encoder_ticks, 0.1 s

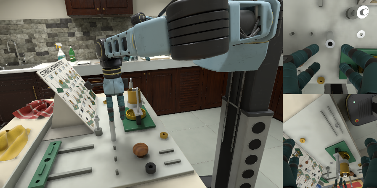R joints 89 89 -76 126 -74 88 60, 379 -294 249, 9 24 -97, -94 35 0, 112, tips 18 -66 131, 19 66 131, -19 66 131, -19 -66 131. L joints 87 43 -96 102 -94 83 -21, 470 155 120, 0 0 -100, 16 -99 0, 35, tips 19 26 131, 19 -26 131, -19 -25 131, -19 25 131. Torso joints 758. Base. Camera 398 680 377, -3 -94 -34, -100 5 -4
3061,3057,1186,3483,1201,3046,2725,112,18,-66,131,19,66,131,-19,66,131,-19,-66,131,3038,2532,958,3204,981,2989,1807,35,19,26,131,19,-26,131,-19,-25,131,-19,25,131,758,0,0,2048

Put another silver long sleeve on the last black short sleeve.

3064,3055,1191,3481,1205,3053,2727,112,18,-66,131,19,66,131,-19,66,131,-19,-66,131,3029,2529,953,3196,974,2979,1804,27,19,22,131,19,-21,131,-19,-20,131,-19,20,131,755,0,0,2048
